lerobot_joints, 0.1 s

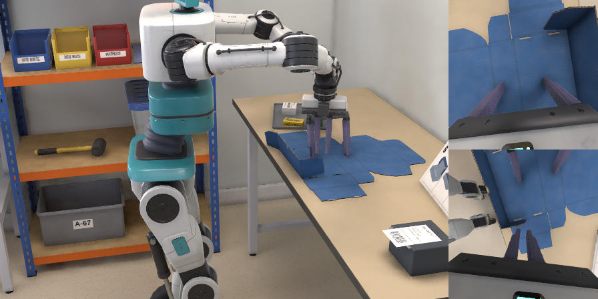R joints 100 27 -116 97 97 -68 -7, 459 -116 109, 0 0 -100, 96 -28 0, 17. L joints 86 19 -116 73 103 -50 -33, 527 49 17, 3 -26 -97, -99 -13 0, 108. Torso joints 389. Base. Camera 26 -1814 857, 7 92 -40, 100 -9 -2
{"right_j1.pos": 100.2, "right_j2.pos": 26.8, "right_j3.pos": -115.6, "right_j4.pos": 97.1, "right_j5.pos": 97.0, "right_j6.pos": -68.4, "right_j7.pos": -6.7, "right_grip.pos": 13, "left_j1.pos": 85.5, "left_j2.pos": 18.5, "left_j3.pos": -115.6, "left_j4.pos": 73.0, "left_j5.pos": 103.4, "left_j6.pos": -49.9, "left_j7.pos": -33.3, "left_grip.pos": 85, "t1.pos": 388.8, "forward.pos": 0.0, "left.pos": 0.0, "turn_left.pos": 0.0}

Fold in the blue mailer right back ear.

{"right_j1.pos": 99.5, "right_j2.pos": 25.8, "right_j3.pos": -117.1, "right_j4.pos": 88.7, "right_j5.pos": 99.6, "right_j6.pos": -67.9, "right_j7.pos": 2.7, "right_grip.pos": 8, "left_j1.pos": 84.4, "left_j2.pos": 18.1, "left_j3.pos": -116.0, "left_j4.pos": 72.1, "left_j5.pos": 102.9, "left_j6.pos": -49.0, "left_j7.pos": -33.8, "left_grip.pos": 85, "t1.pos": 387.9, "forward.pos": 0.0, "left.pos": 0.0, "turn_left.pos": 0.0}
